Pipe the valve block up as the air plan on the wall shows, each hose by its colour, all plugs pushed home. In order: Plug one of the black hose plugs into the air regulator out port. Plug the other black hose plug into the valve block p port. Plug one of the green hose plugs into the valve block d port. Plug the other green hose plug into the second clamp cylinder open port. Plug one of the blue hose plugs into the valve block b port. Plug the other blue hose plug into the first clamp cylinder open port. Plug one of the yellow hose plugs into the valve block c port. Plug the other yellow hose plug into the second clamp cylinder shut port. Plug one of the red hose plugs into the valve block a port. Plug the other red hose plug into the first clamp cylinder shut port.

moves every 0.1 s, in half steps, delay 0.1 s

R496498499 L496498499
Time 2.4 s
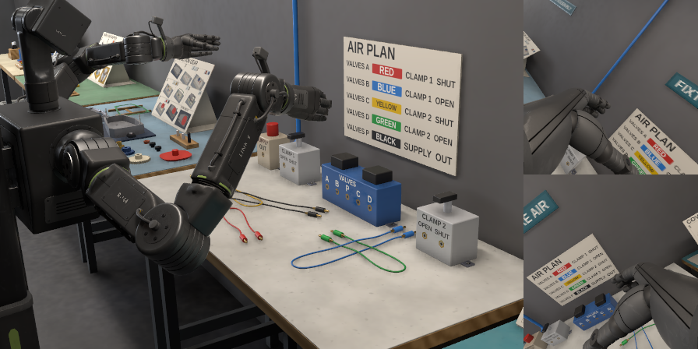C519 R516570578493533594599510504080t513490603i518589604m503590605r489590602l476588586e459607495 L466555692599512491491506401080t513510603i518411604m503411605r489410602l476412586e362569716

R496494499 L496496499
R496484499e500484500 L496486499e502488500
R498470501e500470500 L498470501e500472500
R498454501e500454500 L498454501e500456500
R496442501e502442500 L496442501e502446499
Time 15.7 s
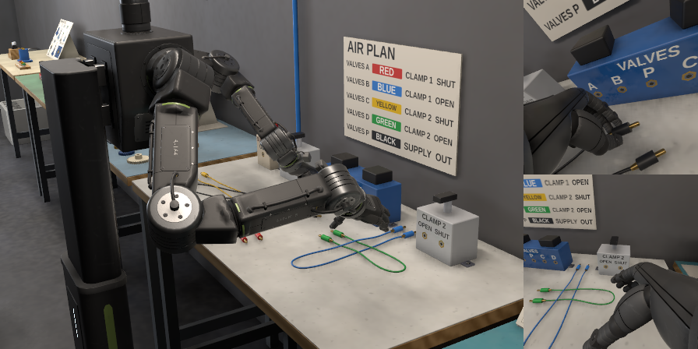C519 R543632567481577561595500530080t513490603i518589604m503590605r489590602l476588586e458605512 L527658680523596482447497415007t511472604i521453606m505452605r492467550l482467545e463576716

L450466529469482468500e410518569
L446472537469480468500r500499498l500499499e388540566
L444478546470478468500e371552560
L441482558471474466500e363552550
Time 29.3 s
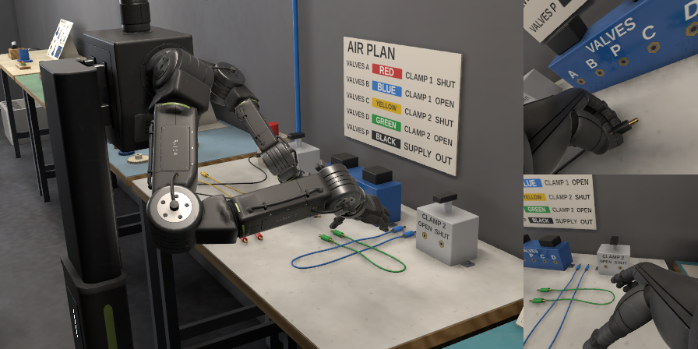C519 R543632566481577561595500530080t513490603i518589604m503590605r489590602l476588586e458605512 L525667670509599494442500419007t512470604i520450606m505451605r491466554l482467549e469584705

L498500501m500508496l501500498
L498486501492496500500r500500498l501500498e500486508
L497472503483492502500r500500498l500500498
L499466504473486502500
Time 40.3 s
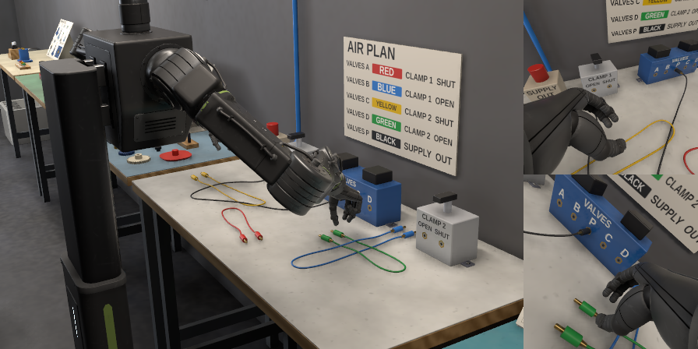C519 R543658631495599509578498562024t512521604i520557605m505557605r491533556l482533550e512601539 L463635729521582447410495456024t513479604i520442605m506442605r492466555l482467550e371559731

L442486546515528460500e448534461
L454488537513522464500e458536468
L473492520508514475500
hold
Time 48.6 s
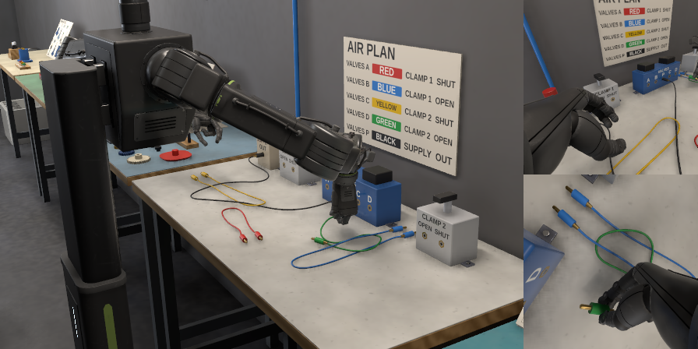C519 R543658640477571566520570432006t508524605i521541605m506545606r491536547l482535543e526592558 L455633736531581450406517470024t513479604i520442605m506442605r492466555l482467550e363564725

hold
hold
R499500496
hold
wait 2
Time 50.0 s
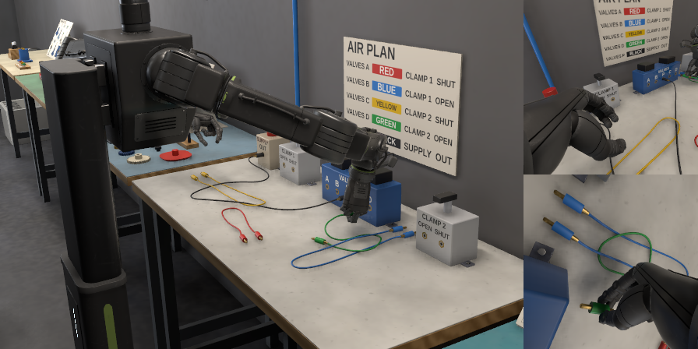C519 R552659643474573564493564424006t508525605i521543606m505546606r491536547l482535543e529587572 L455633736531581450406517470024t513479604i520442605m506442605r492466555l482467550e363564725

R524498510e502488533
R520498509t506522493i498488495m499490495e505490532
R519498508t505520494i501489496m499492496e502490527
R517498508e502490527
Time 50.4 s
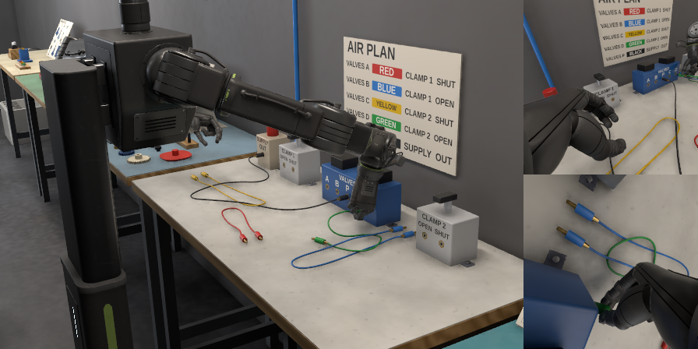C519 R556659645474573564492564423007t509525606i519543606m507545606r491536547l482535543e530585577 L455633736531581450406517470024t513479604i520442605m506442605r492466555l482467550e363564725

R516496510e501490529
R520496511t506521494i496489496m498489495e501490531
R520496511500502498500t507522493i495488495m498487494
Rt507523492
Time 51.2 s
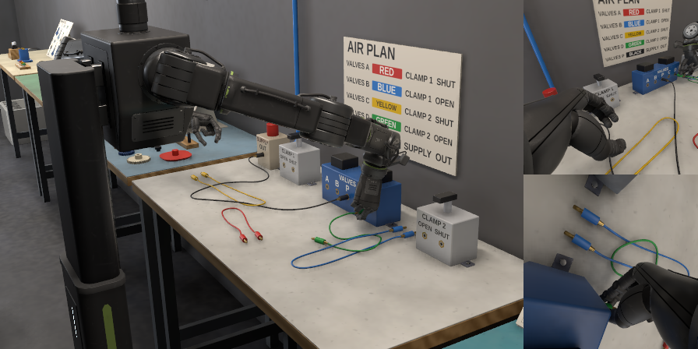C519 R557659646474573563491563423004t505530604i522543606m505550608r491536547l482535543e530583581 L455633735531581450406518470024t513479604i520442605m506442605r492466555l482467550e364564725

hold
hold
R496498499e506490485
R480498491e510482467
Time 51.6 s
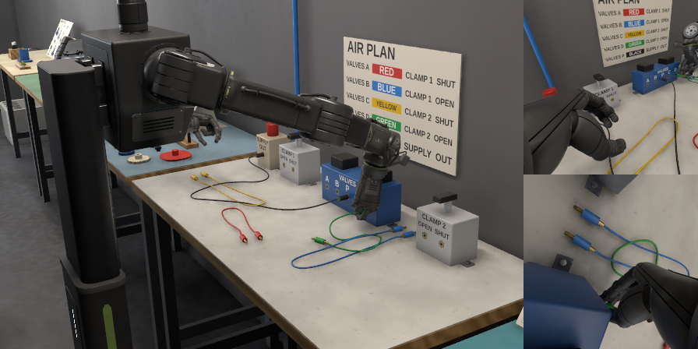C519 R557659646474573563491563423004t505530604i522544606m505551609r491536547l482535543e530583580 L455633735531581450406518470024t513479604i520442605m506442605r492466555l482467550e364564725

R465500482503496495500e511482451
R453502474504492493500t508519494m499485493e509484445
R448498469508486485500t509521493e506488438
R447496471511480480500t509523492m499485492e501494436
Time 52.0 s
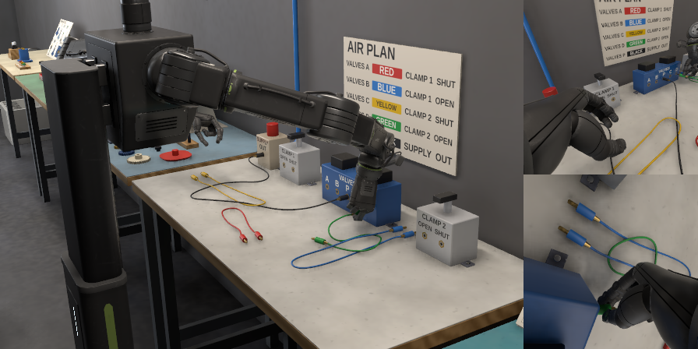C519 R553659644475573563495565424004t505528605i521541605m506548608r491536547l482535543e532580572 L456633736531581449406517470024t513479604i520442605m506442605r492466555l482467550e363564725

R448496475514474475500
R453496481515470473500
R468498488511478480500
R481498493507488489500t513522492i497493497m495485492
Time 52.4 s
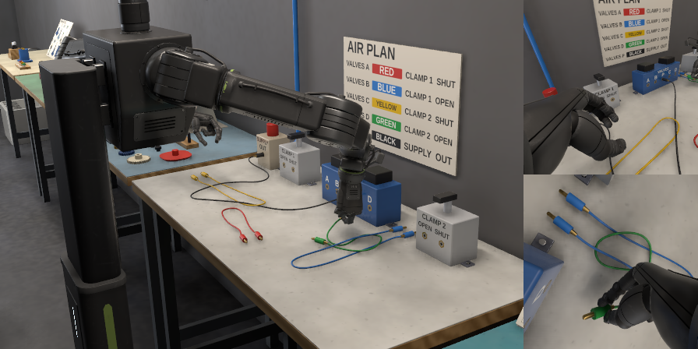C519 R544659640477572565516569429002t503529604i520538604m509548608r491536547l482535543e532579562 L455633736531581450406517470024t513479604i520442605m506442605r492466555l482467550e363563725

R493498496
Rt511517496i497494498m498487494
Rt507517495
Rt502510497i499499499m504489495
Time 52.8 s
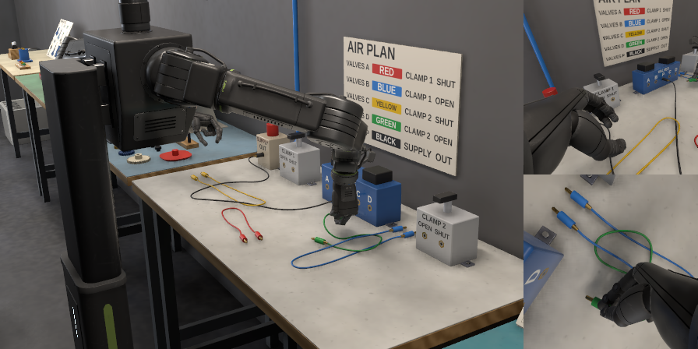C519 R543659640477572566520570431000t512533604i519535603m502548608r491536547l482535543e531579561 L455633736531581450406517470024t513479604i520442605m506442605r492466555l482467550e363563725

Rt502512496i499498499m502487494
Rt503514495i499498499
hold
hold
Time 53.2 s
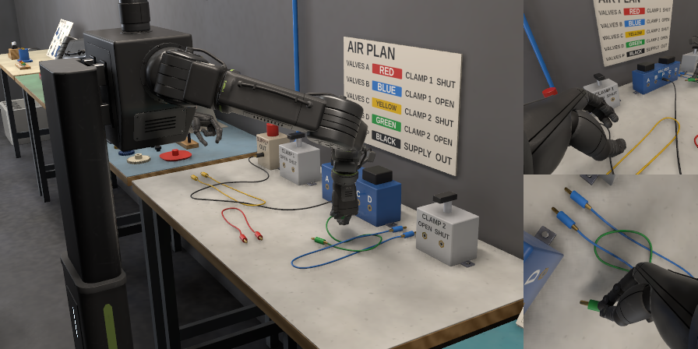C519 R543659640477572566520570431000t511532605i519534603m507549608r491536547l482535543e531579561 L455633736531581450406517470024t513479604i520442605m506442605r492466555l482467550e363563725

R504498499505510489500t503510497i500501500m498489495
R510496502507518477500r500500501l500500501
R511496507511524470500t504510497r500499502l501499502e493514484
R508494510514526468500e468572470
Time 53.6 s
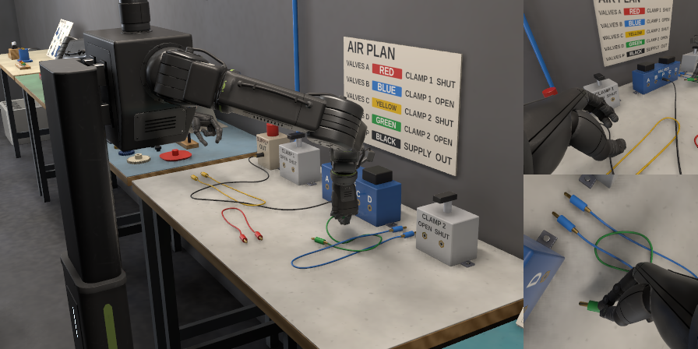C519 R545658640486571569521570432000t511531605i519535603m507548608r491536548l482535543e531579560 L455633736531581450406517470024t513479604i520442605m506442605r492466555l482467550e363564725

R512494511514528468500e437624463
R518494502512530468500t504511497r500500501l500500501e418642466
R527496498509528471500t505511497r500500501e428612483
R529498499507522479500m498490495r500500501l500500501e449572498
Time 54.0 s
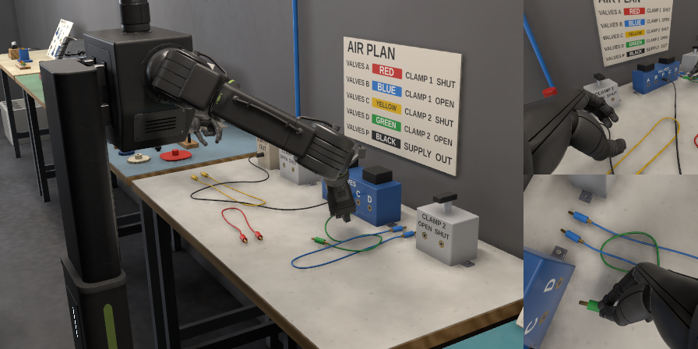C519 R547657643509567574524571433000t511531605i519535603m507548608r491535550l482534545e521598555 L455633736531581450406517470024t513479604i520442605m506442605r492466555l482467550e363564725

R528500504r500500501e473540510
R527500508e486524515
R524500510
R520498509500502498500
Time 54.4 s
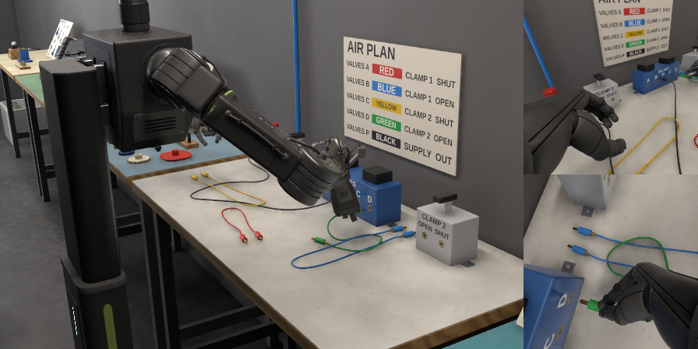C519 R553657644519564574524570433000t512531605i519535603m506548608r491535551l482534546e517604557 L455633736531581450406517470024t513479604i520442605m506442605r492466555l482467550e363564725

R517498508t505513495i499499499
R515498506
Rt505515495i499498499m499488495r500500499
Rt505511497i500499500m499490496
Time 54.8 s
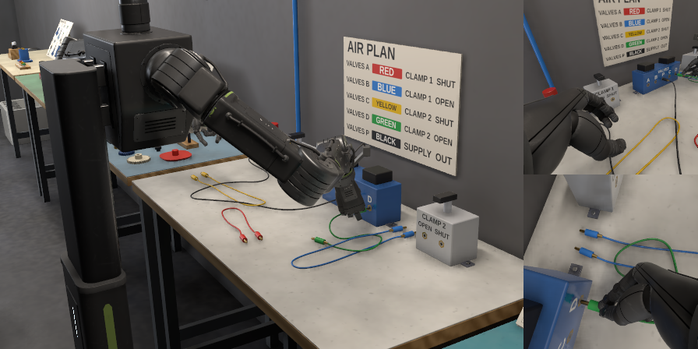C519 R555657645519564574524570433000t511532605i519535603m506548608r491535551l482534546e518604559 L455633736531581450406517470024t513479604i520442605m506442605r492466555l482467550e363564725

hold
R505500503
Rr500500501
hold
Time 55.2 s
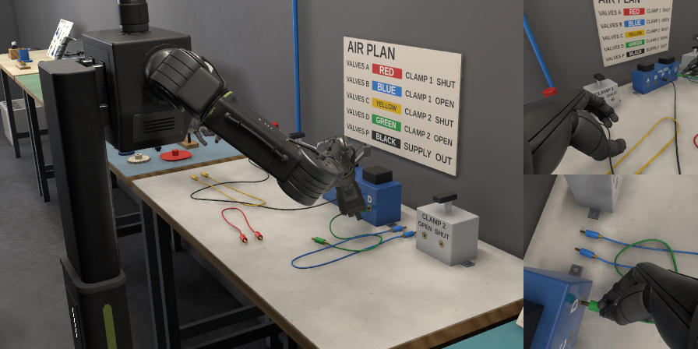C519 R555657645519564574524570433000t511532605i520536603m505548608r491535550l482534546e518604559 L455633736531581450406517470024t513479604i520442605m506442605r492466555l482467550e363564725

R497500497
R484500490
R471500483499496504500
R464500479498492508500
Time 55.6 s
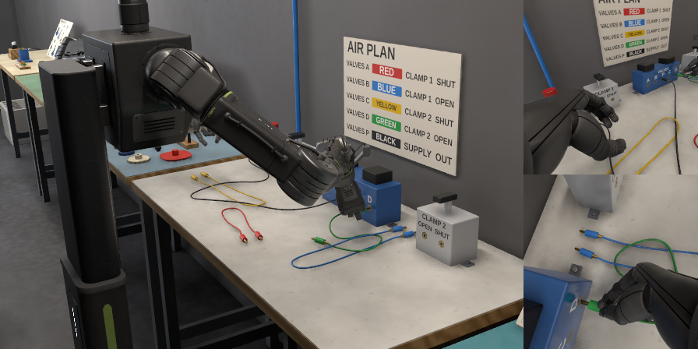C519 R554657645519564574524570433000t513532605i520536604m505548608r491535551l482534546e517604557 L455633736531581450406517470024t513479604i520442605m506442605r492466555l482467550e363564725

R466500480496486516500
R469500482493480521500
R475502486492476527500
R480502489491474531500e519476508
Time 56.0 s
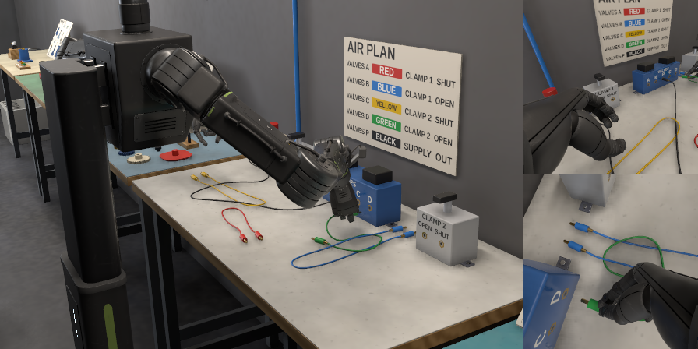C519 R548657642508568573523570433000t513532605i520537604m505547608r491535551l482534546e517603555 L455633736531581450406517470024t513479604i520442605m506442605r492466555l482467550e363564725

R481504492490472533500e526468512
R481504492488470532500t501505498i499502500m500497498l501500501e529464517
R484502490492476527500t501506498i499501500r500499501e525470516
R489498493494484517500t501507498i499500500m500497498
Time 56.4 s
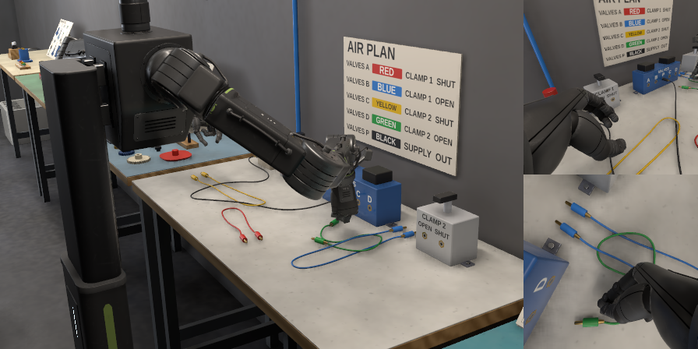C519 R544659640484571568521570432000t512535604i520538604m505541605r491535551l482534546e522598557 L455633736531581450406517470024t513479604i520442605m506442605r492466555l482467550e363564725

Rt502511496i499498499m500495497r500500499l500500499
Rt503512496i499497499m499494497
Rt503512495r500501498l500500498
Rt502505498i500501500m500497498r500500498
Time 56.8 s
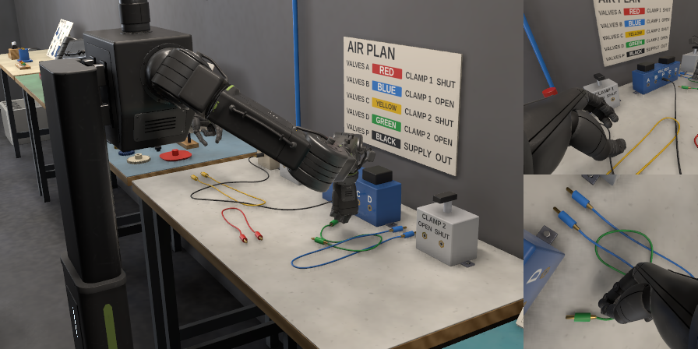C519 R543658640476571566521570432000t511536604i519538604m505541605r492535550l482534546e523597558 L455633736531581450406517470024t513479604i520442605m506442605r492466555l482467550e363564725

R499500496t502502499i500501500m501499499r500501499
hold
R499496496500500498500t501503499i501502500r500500501l500500501
R502476490497502485500t501499500i502509503m500503500e511482490
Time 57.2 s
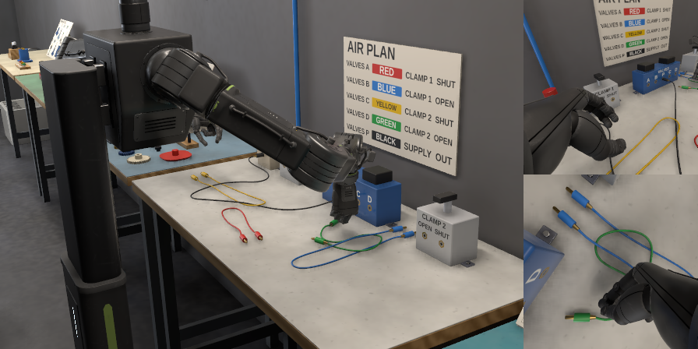C519 R543658640477571566521570432000t511534604i519538604m505542605r492535549l482534545e522597558 L455633736531581450406517470024t513479604i520442605m506442605r492466555l482467550e363564725

R506456483494502472500t501492500i502513502m500511500r500499504l500500502e519462480
R518444465493500461500t501487500i501517501m500515500r500500503l500500503e524442467
R528446449493494459500t500488500i500511499m500512500r500500503e523430454
R543454432493484461500t500493500i499508499e517428444
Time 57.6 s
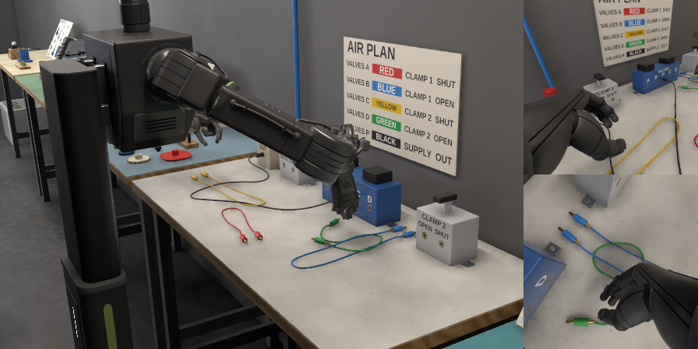C519 R546651635491577563534562429019t512523604i521554606m506556605r492535553l482534548e526589552 L455633736531581450406517470024t513479604i520442605m506442605r492466555l482467550e363564725

R553464422492476465500r500500502l500500501e506440440
R559472417489468469500e497452442
R562478420484466472500r500499501
R560482430479466475500
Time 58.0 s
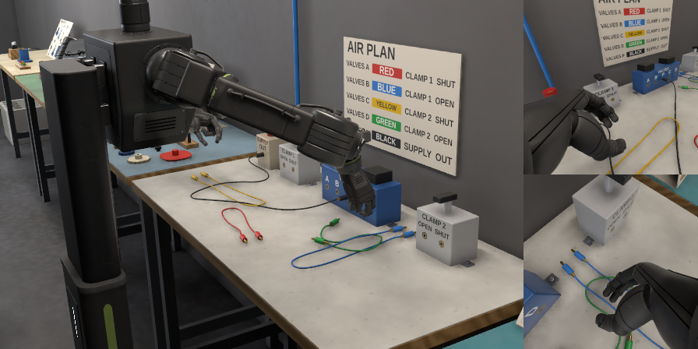C519 R556646622496582557556549433024t512521604i520558605m506558605r492534555l481534549e526580542 L455633736531581450406517470024t513479604i520442605m506442605r492466555l482467550e363564725

R555486441474470478500l501499501
R550488454468474480500
R544488463463478481500e515476516
R537490472459482480500e523468532
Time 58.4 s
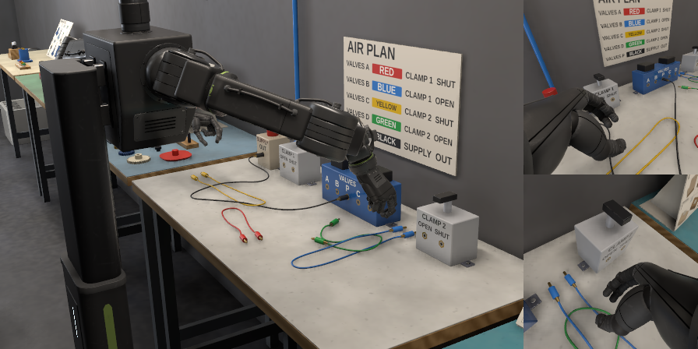C519 R565644613498591542571531437024t512520604i520558605m506558605r492534555l482533550e526576541 L455633736531581450406517470024t513479604i520442605m506442605r492466555l482467550e363564725

R534490477458484480500e527460541
R531490481458486480500e527460550
R529492482459490480500e526456553
R519494488471494485500e519466541
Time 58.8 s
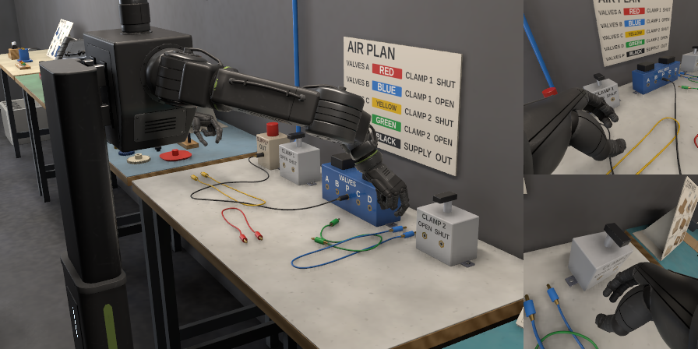C519 R570643609506598520579507439024t512520604i520558605m506558605r492534555l482533550e531570548 L455633736531581450406517470024t513479604i520442605m506442605r492466555l482467550e363564725

R510496492
hold
hold
hold
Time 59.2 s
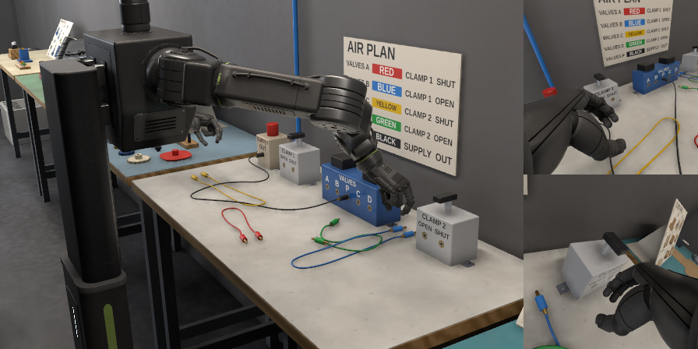C519 R572643608510599513580500439024t512520604i520558605m506558605r492534555l482533550e532567551 L455633736531581450406517470024t513479604i520442605m506442605r492466555l482467550e363564725

hold
B498503500
B494510500
B487521501
L491500502 B480532501
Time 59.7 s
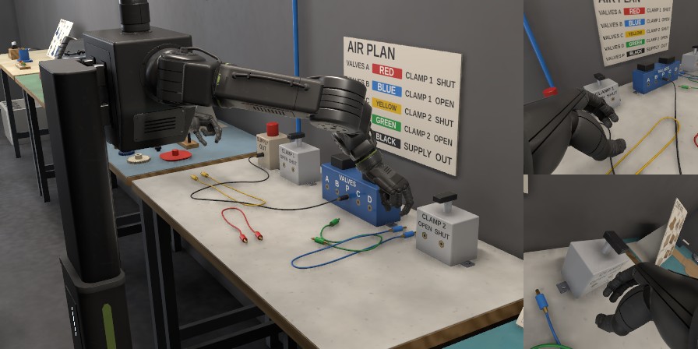C519 R570644610509599513580501439024t512520604i520558605m506558605r492534555l482533550e528567553 L454633737531581450406517470024t513479604i520442605m506442605r492466555l482467550e358564728

B474541501
B471548501
B468552502
B467553502
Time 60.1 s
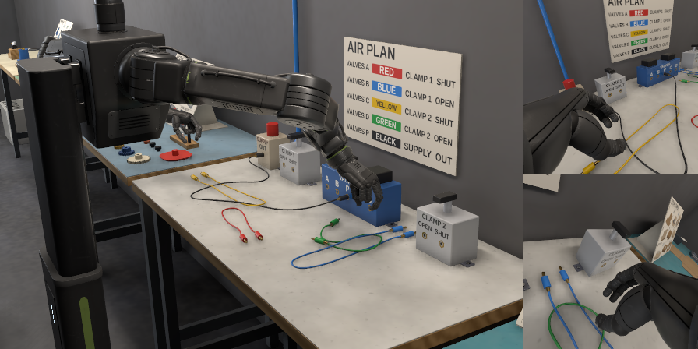C519 R550643622510599513580500440024t512520604i520558605m506558605r492534555l482533550e507567566 L433633749531581450406518470024t513479604i520442605m506442605r492466555l482467550e338564739

B468551501
B471547501
B475541501
B479533501
